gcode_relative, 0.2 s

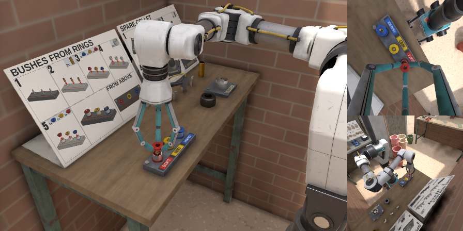R 425 130 73, 0 1 -100, -57 82 1, 26, tips 0 -19 199, 17 10 200, -16 10 200. Base. Camera 16 610 573, 50 -68 -54, -80 -60 0

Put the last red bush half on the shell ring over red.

G91 G1 X3.7 Y0.0 Z-2.1 A0.0 B0.0 C0.0 S11.6
